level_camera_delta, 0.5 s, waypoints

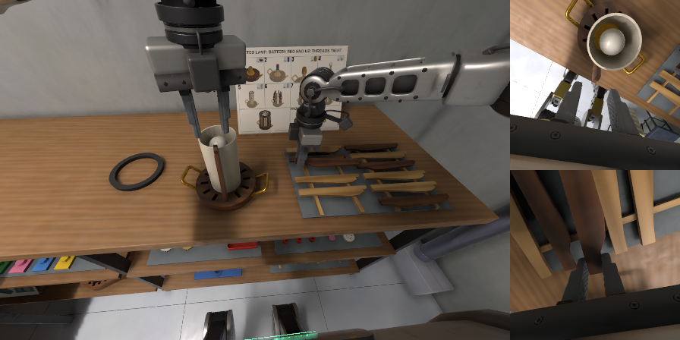R 135 361 370, 1 100 -5, -3 -5 -100, 20. L -75 168 251, -4 100 -1, 94 4 35, 36. Base. Head -5 48. Camera 428, 0 74 67, 100 0 0

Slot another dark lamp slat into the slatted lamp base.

R514475481473553494480 L506484499493442510500 B500500500
